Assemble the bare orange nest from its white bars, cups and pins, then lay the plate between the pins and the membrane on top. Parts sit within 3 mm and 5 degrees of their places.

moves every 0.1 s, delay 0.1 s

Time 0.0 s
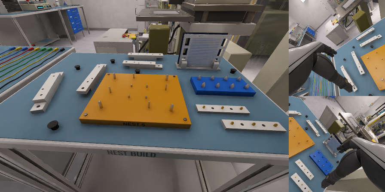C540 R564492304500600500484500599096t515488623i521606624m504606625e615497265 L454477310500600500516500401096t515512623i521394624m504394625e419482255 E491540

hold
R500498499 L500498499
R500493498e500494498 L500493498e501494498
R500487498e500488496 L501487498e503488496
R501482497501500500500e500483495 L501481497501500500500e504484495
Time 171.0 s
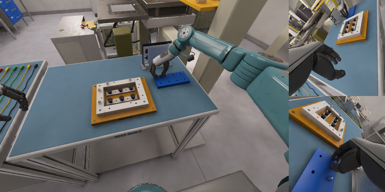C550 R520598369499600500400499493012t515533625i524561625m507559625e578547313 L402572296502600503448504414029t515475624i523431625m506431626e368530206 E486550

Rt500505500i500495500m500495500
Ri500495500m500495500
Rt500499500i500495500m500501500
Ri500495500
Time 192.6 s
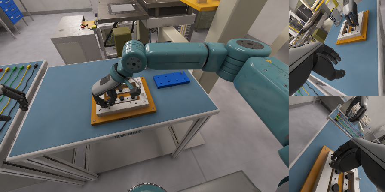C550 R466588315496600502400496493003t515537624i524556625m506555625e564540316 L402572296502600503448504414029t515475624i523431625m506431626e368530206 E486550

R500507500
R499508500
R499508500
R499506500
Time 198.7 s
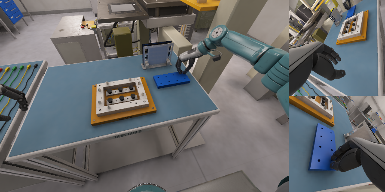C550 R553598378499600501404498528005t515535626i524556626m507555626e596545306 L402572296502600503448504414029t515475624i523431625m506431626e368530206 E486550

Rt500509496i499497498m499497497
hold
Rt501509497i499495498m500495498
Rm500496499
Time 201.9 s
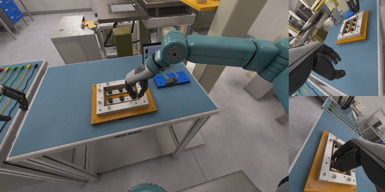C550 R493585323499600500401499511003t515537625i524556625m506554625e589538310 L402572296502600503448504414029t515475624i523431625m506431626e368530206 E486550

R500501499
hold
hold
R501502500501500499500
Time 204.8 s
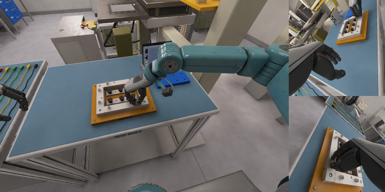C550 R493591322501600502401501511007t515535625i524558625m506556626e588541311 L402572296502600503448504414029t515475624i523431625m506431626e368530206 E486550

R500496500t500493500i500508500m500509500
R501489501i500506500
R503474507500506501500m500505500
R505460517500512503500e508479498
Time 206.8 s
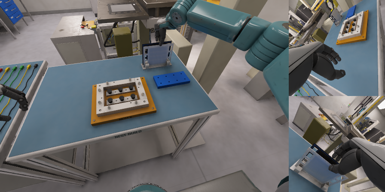C550 R521566400495597522477478595022t515528625i524565626m506565626e580531314 L402572296502600503448504414029t515475624i523431625m506431626e368530206 E486550

R499500500
hold
R499501501t500503499i500499500m500499499
R499503502t500507498i499497499m500497498
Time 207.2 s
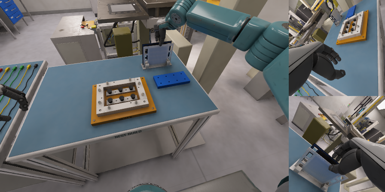C550 R521567400495597522477477595021t515529625i524565626m506565625e579531314 L402572296502600503448504414029t515475624i523431625m506431626e368530206 E486550

R500506501500499500500t500504500i500497500m500497500
R500509500t500501500i500499500m500500501
R500512500t500504499i500498500m500499500
R500512500t499500500i500499500
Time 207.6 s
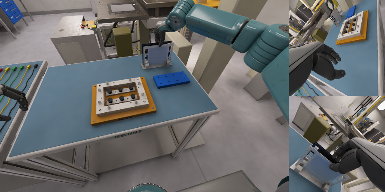C550 R520569400495597522476477594015t515533624i524563625m506563625e579532314 L402572296502600503448504414029t515475624i523431625m506431626e368530206 E486550

R500508500t500503499i500498499m500498499
R500504500t500498500i500499500m500499500
Rt500501500
Rt500504499i500498500m500498500
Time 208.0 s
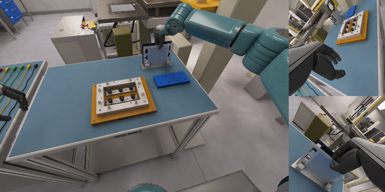C550 R520572400495597522476477594012t515534624i524561625m506561625e579534314 L402572296502600503448504414029t515475624i523431625m506431626e368530206 E486550

Rm500498499
Rt500501501i500496500m500497500
Rt500500502m500497501
Rt500500501i500496500m500497501
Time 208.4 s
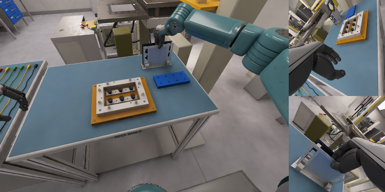C550 R520572400495597522476477594006t515537624i524558625m506559625e579534314 L402572296502600503448504414029t515475624i523431625m506431626e368530206 E486550

Rt500504500i500496500m500496500
Rt500505500i500496500m500495500
Ri500496500m500495500
Rt500501500i500499500m500499500
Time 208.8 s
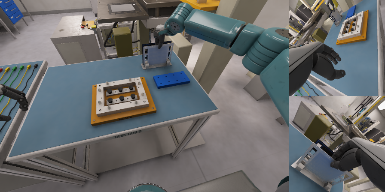C550 R520572400495597522476477594000t515539625i524554626m506554626e579534314 L402572296502600503448504414029t515475624i523431625m506431626e368530206 E486550

Rt501510496i499496498m500497497
R500500500t502519492i498492496m499493495
R500499500t503523489i497489495m499490494
R500494501t502521490
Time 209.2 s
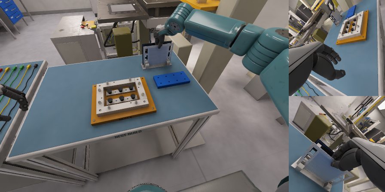C550 R520572400495597522476477594000t515541624i524553625m506554625e579534314 L402572296502600503448504414029t515475624i523431625m506431626e368530206 E486550

R500489501
R499484501
R499478500
R500475500
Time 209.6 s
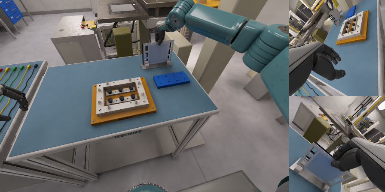C550 R520566401495597522476477594000t515542623i524553625m506554624e579531314 L402572296502600503448504414029t515475624i523431625m506431626e368530206 E486550

R500475501
R500482501
R500492500
hold
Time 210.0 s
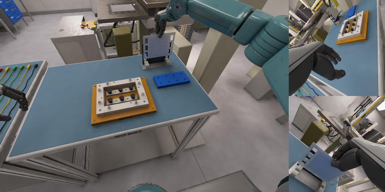C550 R520559401495597522476477594000t515542623i524553625m506554624e578528314 L402572296502600503448504414029t515475624i523431625m506431626e368530206 E486550

R500499500
hold
hold
R493494489504500501500
R486488476508500503500
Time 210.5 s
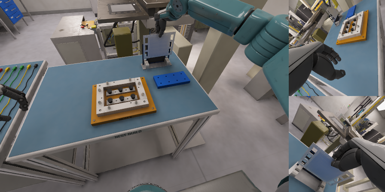C550 R520558400495597523476477594000t515542623i524553625m506554624e579528314 L402572296502600503448504414029t515475624i523431625m506431626e368530206 E486550

R479489462510500503500e522498493
R474494454511500503500e518500494
R471497451511500503500e509502497
R471499450510500503500e501505500
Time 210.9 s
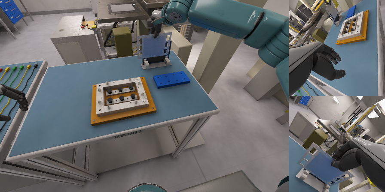C550 R510554384490592538478461589000t515542623i524553625m506554624e586528311 L402572296502600503448504414029t515475624i523431625m506431626e368530206 E486550

R471502450510500502500e496505502
R472505450510499502500
R471505451510499502500
R470506452510500502500
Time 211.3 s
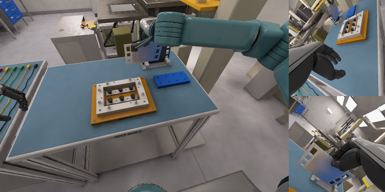C550 R498554363486584552479446582000t515542623i524553625m506554624e582531313 L402572296502600503448504414029t515475624i523431625m506431626e368530206 E486550

R470507453510500503500e465508508
R470510452510500503500e461509508
R471513453510500502500e454513506
R472517456511500502500e452516503
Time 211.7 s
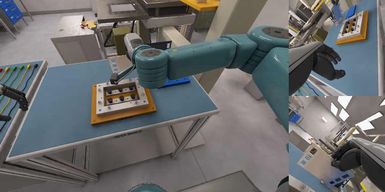C550 R485557343483575564482433572000t515542623i524553625m506554624e566535316 L402572296502600503448504414029t515475624i523431625m506431626e368530206 E486550

R477521465510500502500
R484522475508500502500
R492515488505500501500
Rt503520492i497488495
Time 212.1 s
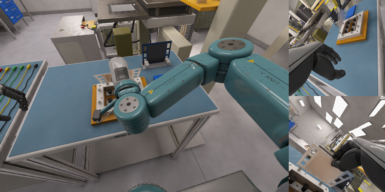C550 R477565330480565574484424563000t515542623i524553625m506554624e552542315 L402572296502600503448504414029t515475624i523431625m506431626e368530206 E486550

R500501500
hold
R500501501
R500505504
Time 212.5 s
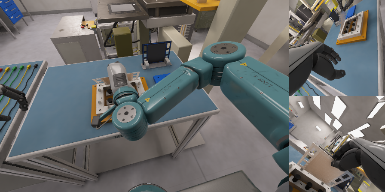C550 R476566330480564574484423562000t515542624i523553625m506554624e552542315 L402572296502600503448504414029t515475624i523431625m506431626e368530206 E486550

R499509506
R499511504500500501500
R500511499
R501511493
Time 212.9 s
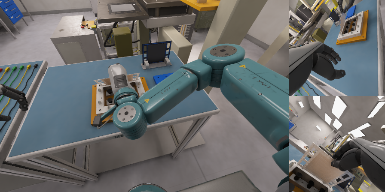C550 R476569332480564574484423562000t515542624i523553625m506554624e553544315 L402572296502600503448504414029t515475624i523431625m506431626e368530206 E486550

R502513489
R503515488e498520495
R503520487e500528493
R504527485e502536490
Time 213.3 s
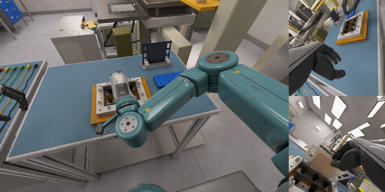C550 R477574328480564574485423562000t515541624i523553625m506553624e552550314 L402572296502600503448504414029t515475624i523431625m506431626e368530206 E486550

R504530483e503539487
R503521489e502526490
hold
Rt503523490i498490496m499492497
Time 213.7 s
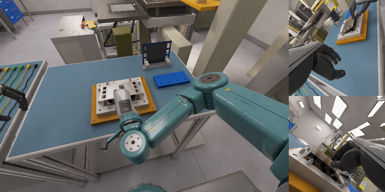C550 R478585322480564574485423562000t515539625i523552625m506553624e553564309 L402572296502600503448504414029t515475624i523431625m506431626e368530206 E486550

hold
R500502500
R500506498e502509495
R500512497e504518491
R501513497e504518491
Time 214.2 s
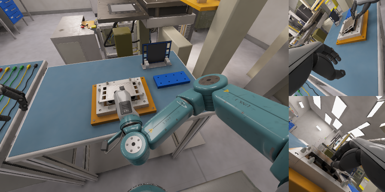C550 R478586321480564574485423562000t515539625i523552625m505553624e553565309 L402572296502600503448504414029t515475624i523431625m506431626e368530206 E486550

R501513497e503514493
Re502508495
R500504499i498492496
R500502500
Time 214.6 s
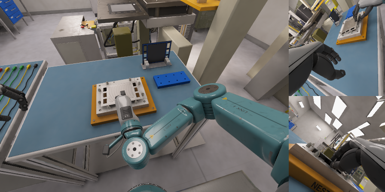C550 R479590320480563575485422561000t515537625i523551625m505554624e555571306 L402572296502600503448504414029t515475624i523431625m506431626e368530206 E486550

hold
Rt502520493i499494498m500493498
R500501500t500507498i500498499m500498499
Rt500499500i500501500m500501500e502505497
R500501501t500499500
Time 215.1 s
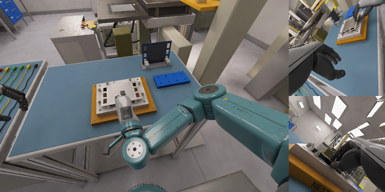C550 R479590320480563575485422561001t515537625i524552625m506554624e555571306 L402572296502600503448504414029t515475624i523431625m506431626e368530206 E486550

Rt500498500i499501500m500502500e503508495
R500500500t500496500i500502500m500502500e503508494
R500499499t500494500i500503500m500504500e503510494
R500499498t500494500i500503499e502509494
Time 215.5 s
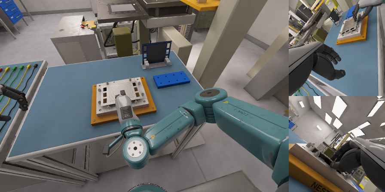C550 R479590320480564574485423562006t515536624i524556625m506557624e557575303 L402572296502600503448504414029t515475624i523431625m506431626e368530206 E486550

R501500496500500500500t500494500m500501500e501508494
R502500495499501499500t500494501i500501500e501507494
R502499494498500499500t500494501e501508494
R501496494494500499500e502509493
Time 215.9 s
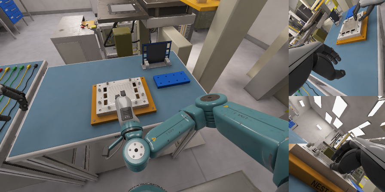C550 R479590318481565573484424563010t515533624i523558624m506558624e557578301 L402572296502600503448504414029t515475624i523431625m506431626e368530206 E486550

R502493498491500498500e503510492
R506486513489500497500t500496501e511509493
R513480531489500497500t500502500i500501500e520501499
R520478547490500497500t500504500i500501501m500501501
